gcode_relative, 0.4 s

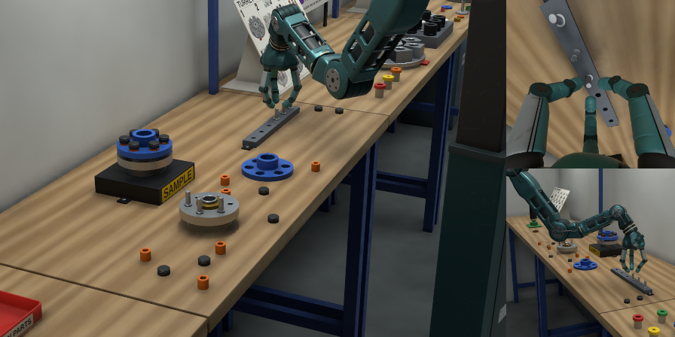R 549 -211 68, 0 0 -100, -76 65 0, 27, tips 0 -22 152, 19 11 152, -19 11 153. Base. Camera -645 1513 760, 55 -74 -39, -80 -60 1

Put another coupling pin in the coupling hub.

G91 G1 X0.5 Y-0.4 Z-0.6 A0.0 B0.0 C0.0 S27.2
